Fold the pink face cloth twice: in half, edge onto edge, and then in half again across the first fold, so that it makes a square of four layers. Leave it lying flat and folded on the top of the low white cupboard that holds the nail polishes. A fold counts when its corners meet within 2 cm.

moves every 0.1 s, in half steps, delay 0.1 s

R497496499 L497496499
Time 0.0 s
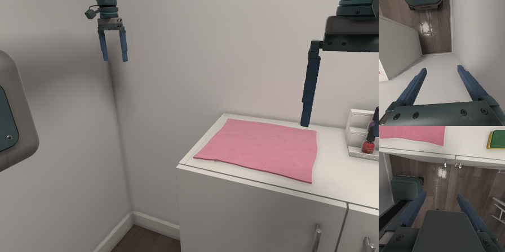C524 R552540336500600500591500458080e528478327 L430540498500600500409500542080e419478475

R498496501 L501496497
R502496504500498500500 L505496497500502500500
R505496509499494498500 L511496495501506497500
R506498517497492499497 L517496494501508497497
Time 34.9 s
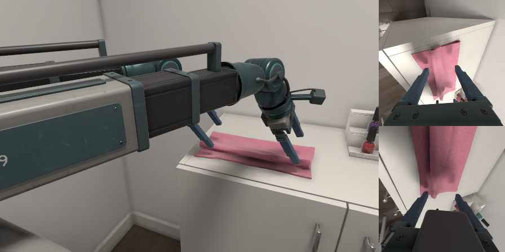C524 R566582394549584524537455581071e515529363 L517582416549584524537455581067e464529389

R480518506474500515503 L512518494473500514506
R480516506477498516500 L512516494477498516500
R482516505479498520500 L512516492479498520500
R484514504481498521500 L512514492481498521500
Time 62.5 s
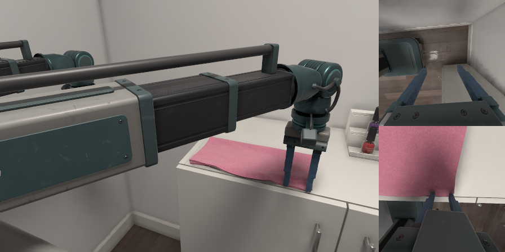C524 R558593371500600500588500452036e537530358 L421593437500600500542500591079e407530415

R499472498e500476500 L497472499e500476500
R499472498e500476500 L497474499e500476500
hold
L500496500
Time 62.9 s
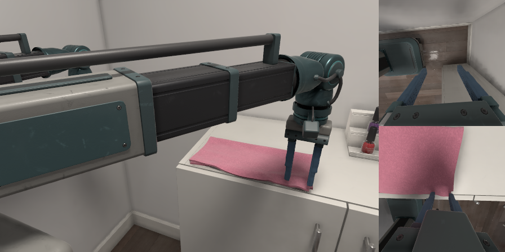C524 R559589371500600500588500452036e537526358 L421589437500600500542500591079e407526415

R497498499
hold
hold
R499496498500498500500
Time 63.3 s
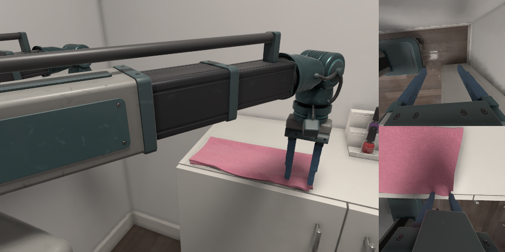C524 R559589371499600500588500452036e537526359 L421589437500600500542500591079e407526416

R499496498500496500500
R500496500500494500500
R500496500500490500500
R503496501501486497500
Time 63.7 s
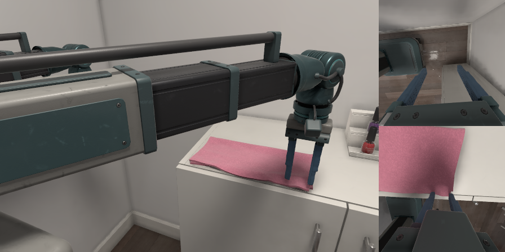C524 R559589371499600500590500455036e538526359 L421589437500600500542500591079e407526416

R503496501501482497505
R503496501502478499500
R503496501502476499503
R503496501501474497500
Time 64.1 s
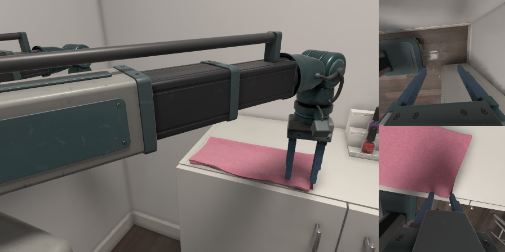C524 R560589372500600500595500469041e538526359 L421589437500600500542500591079e407526416

R504496503499472498500
R505496502499470498500
R505496502501470497500
R505496502502468499503
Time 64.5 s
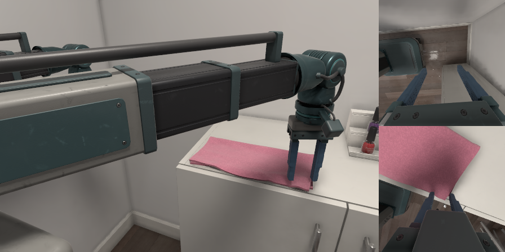C524 R561589373502600500600498491039e538526359 L421589437500600500542500591079e407526416

R506496504502466499500
R508496503501464497500
R508496503501462497500
R506496504501462497500
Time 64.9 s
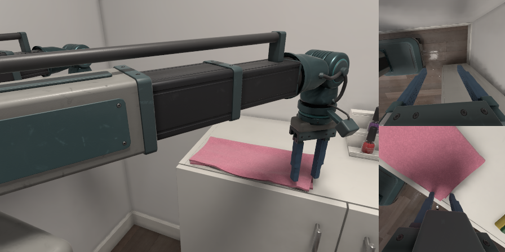C524 R563589373503600502598497518042e540526359 L421589437500600500542500591079e407526416

R506496504501462497500
R505496502501462497500
R507496501503464496500
R508496503503464496500
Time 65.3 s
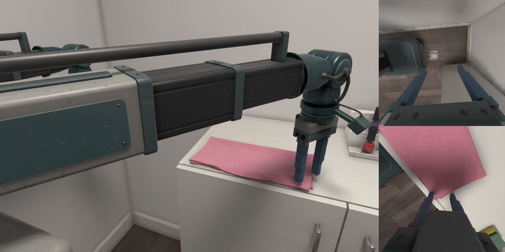C524 R565589374504600504589495546042e541526359 L421589437500600500542500591079e407526416

R506496504501464497500
R506496504502464499500
R505496502502464499500
R505496502501466497500
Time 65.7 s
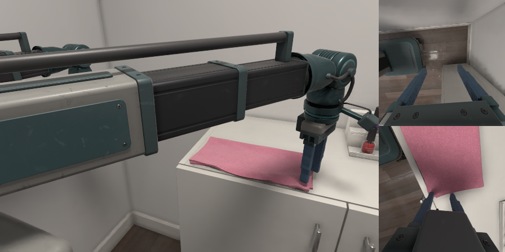C524 R567588375503600506573493568042e542526359 L421589437500600500542500591079e407526416

R505496502501468497500
R505496502501470497500
R505496502501472497500
R504496503501474497500
